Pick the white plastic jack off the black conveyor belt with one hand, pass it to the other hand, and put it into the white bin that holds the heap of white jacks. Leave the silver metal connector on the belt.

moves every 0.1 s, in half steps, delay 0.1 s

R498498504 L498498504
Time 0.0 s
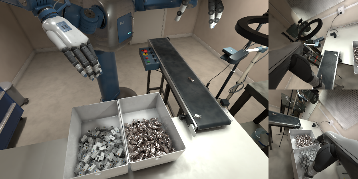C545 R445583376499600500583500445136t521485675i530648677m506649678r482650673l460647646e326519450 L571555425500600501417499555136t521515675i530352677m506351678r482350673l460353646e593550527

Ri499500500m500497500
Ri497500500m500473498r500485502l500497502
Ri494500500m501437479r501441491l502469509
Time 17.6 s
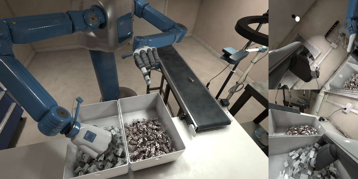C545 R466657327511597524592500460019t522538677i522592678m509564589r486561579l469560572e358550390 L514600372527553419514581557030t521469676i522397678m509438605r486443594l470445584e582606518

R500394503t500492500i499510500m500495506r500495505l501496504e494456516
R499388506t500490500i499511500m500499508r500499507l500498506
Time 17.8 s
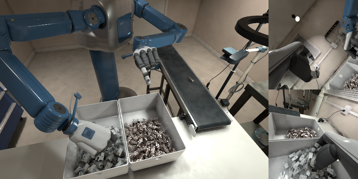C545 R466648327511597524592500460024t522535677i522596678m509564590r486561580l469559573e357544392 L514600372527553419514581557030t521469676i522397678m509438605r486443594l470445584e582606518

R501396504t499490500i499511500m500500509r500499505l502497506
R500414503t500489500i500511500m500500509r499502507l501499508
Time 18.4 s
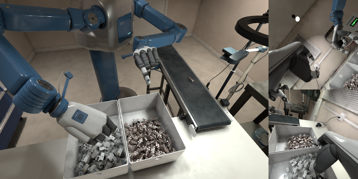C545 R466625327510597523592500460050t521517677i521615678m508562605r486559591l470555584e355537396 L514600372527553419514581557030t521469676i522397678m509438605r486443594l470445584e582606518

Rr500499502
hold
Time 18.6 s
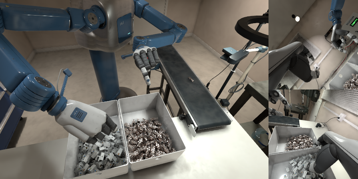C545 R466624327510597523592500460051t521517677i521615678m508562605r486558592l469555585e355537396 L514600372527553419514581557030t521469676i522397678m509438605r486443594l470445584e582606518

Rr500499502
Rr500499501
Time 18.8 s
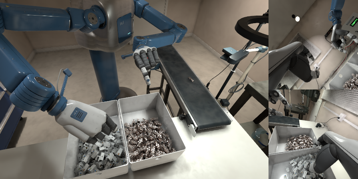C545 R466624327510597524592500460051t521517677i521615678m508562606r486558593l469555585e355537396 L514600372527553419514581557030t521469676i522397678m509438605r486443594l470445584e582606518

hold
hold
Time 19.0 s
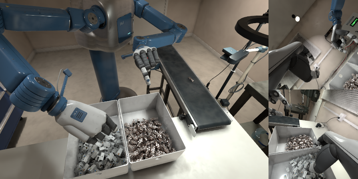C545 R466624327510597524592500460051t521517677i521615678m508562606r486557594l469555585e355537396 L514600372527553419514581557030t521469676i522397678m509438605r486443594l470445584e582606518

hold
hold
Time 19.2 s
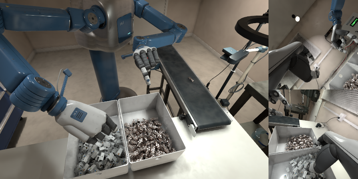C545 R466624327510597524592500460051t521517677i521615678m508562606r486557594l469555585e355537396 L514600372527553419514581557030t521469676i522397678m509438605r486443594l470445584e582606518

hold
hold
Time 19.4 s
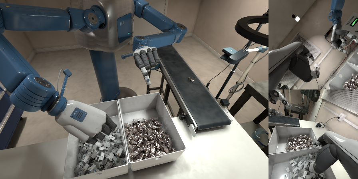C545 R466624327510597524592500460051t521517677i521615678m508562606r486557594l469555585e355537396 L514600372527553419514581557030t521469676i522397678m509438605r486443594l470445584e582606518

done
